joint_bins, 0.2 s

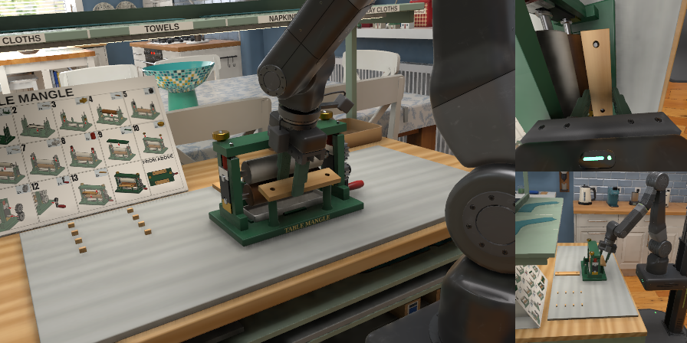R joints -19 20 115 -10 31 -62, 452 49 884, 27 0 -96, -96 0 -27, 39. Torso joints 376. Base. Camera -240 480 1184, 84 -44 -32, -49 -87 -7

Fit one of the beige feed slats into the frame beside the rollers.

128 129 128 127 126 129 77 128 128 128 128
